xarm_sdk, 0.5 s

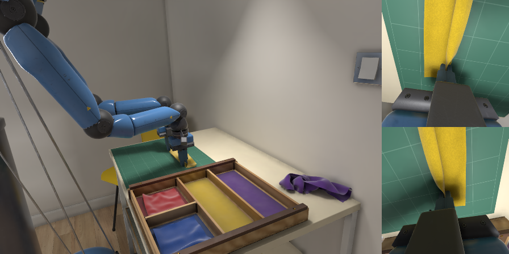R 548 -82 808, 4 0 -100, 100 -4 4, 3. L 555 112 807, 4 0 -100, -100 4 -4, 3. Base. Camera 195 -1021 1286, 37 88 -31, 91 -41 -7
right.set_servo_cartesian([548.3, -82.0, 807.5, 177.8, 0.0, 87.8])
right.set_gripper_position(30)
left.set_servo_cartesian([555.0, 112.2, 806.9, -177.6, -0.1, -92.3])
left.set_gripper_position(30)
base.move(0.0, 0.0, 0.0)

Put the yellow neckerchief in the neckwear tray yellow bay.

right.set_servo_cartesian([549.4, -82.5, 811.3, 177.2, 0.2, 87.8])
right.set_gripper_position(0)
left.set_servo_cartesian([556.2, 112.5, 810.5, -177.7, 0.0, -92.2])
left.set_gripper_position(32)
base.move(0.1, 0.1, 0.0)
